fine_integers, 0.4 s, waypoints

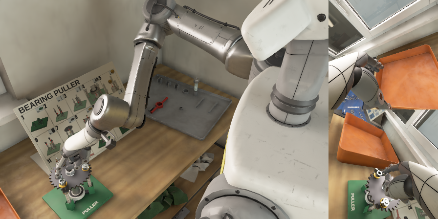R 551 0 159, 0 0 -100, 82 57 0, 0, tips 27 86 102, 33 121 130, 5 43 70, -11 41 63. L 596 375 341, 0 0 -100, -99 -11 0, 104, tips 9 10 133, 25 -112 135, 6 -113 135, -11 -113 131. Base. Camera 88 408 854, 33 -70 -63, -91 -42 0
55094,27,15890,-14631,-27783,1,0,2728,8568,10179,3325,12114,12982,534,4322,7040,-1081,4091,6338,59599,37491,34127,23384,-20959,-80,10370,877,992,13309,2489,-11245,13485,648,-11259,13531,-1136,-11328,13128,0,0,0

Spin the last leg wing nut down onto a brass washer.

51633,27,15782,-14671,-27767,7,0,2753,8560,10248,3137,11983,13041,548,4304,6918,-1079,4094,6330,59582,37523,34147,23398,-20962,-95,10370,877,992,13309,2492,-11245,13485,647,-11259,13531,-1140,-11328,13128,-3,10,1
